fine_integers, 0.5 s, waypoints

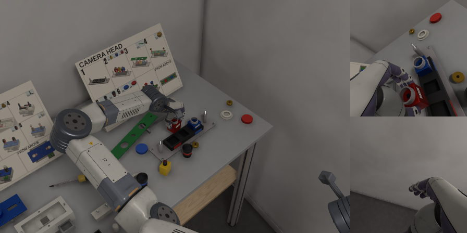R 519 42 274, 0 0 -100, 100 0 0, 96, tips 15 -12 123, 21 106 124, 4 106 125, -13 107 122, -28 104 102. L 270 708 81, 0 1 -100, -82 -57 0, 34, tips 15 -21 125, 24 -69 126, 6 -70 125, -10 -43 56, -22 -42 51. Base. Camera -17 -206 1097, 21 67 -72, 95 -30 0
51922,4210,27426,-22210,-22195,9,9600,1496,-1194,12310,2111,10564,12424,395,10617,12530,-1254,10667,12163,-2810,10437,10222,27016,70824,8095,-27729,14582,90,3395,1522,-2076,12454,2426,-6940,12559,605,-7001,12507,-1008,-4329,5573,-2185,-4180,5115,0,0,0

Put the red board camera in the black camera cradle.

51919,4206,27429,-22220,-22201,4,9600,1493,-1192,12310,2112,10562,12425,393,10616,12531,-1256,10666,12164,-2811,10436,10223,25185,66458,7549,-26450,16866,92,1935,1813,-5241,11410,2196,-5176,12056,545,-5438,11913,-1039,-4275,5585,-2115,-4094,5196,-7,-7,3
